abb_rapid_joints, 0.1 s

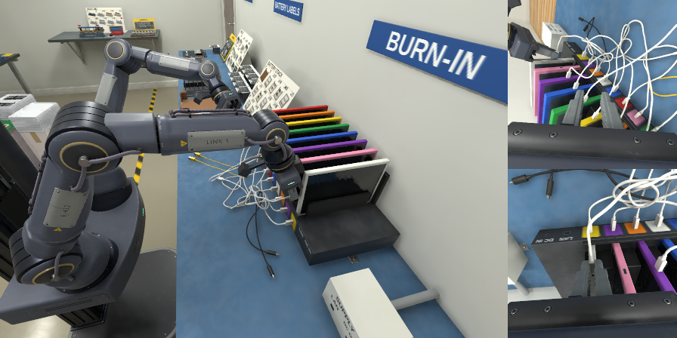R joints -22 39 -21 63 -10 61 7, 647 -185 155, 36 0 -93, 0 100 0, 6. L joints 27 29 46 85 4 50 28, 559 84 208, 31 -72 -62, -24 57 -79, 24. Torso joints 400. Base. Camera 432 -585 607, 20 74 -64, 97 -24 1
T_ROB_R: MoveAbsJ [-21.7,38.5,-20.6,62.7,-9.8,61.1,7.1], vmax, fine, tool0;
T_ROB_R: g_MoveTo 5.9;
T_ROB_L: MoveAbsJ [26.9,28.6,46.0,84.6,4.4,49.5,28.1], vmax, fine, tool0;
T_ROB_L: g_MoveTo 23.8;
Set_torso [399.5];
Set_base [0.0,0.0,0.0];

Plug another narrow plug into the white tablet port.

T_ROB_R: MoveAbsJ [-21.5,38.8,-20.5,62.2,-9.8,61.2,7.0], vmax, fine, tool0;
T_ROB_R: g_MoveTo 3.8;
T_ROB_L: MoveAbsJ [26.9,28.7,46.0,84.6,4.4,49.6,28.1], vmax, fine, tool0;
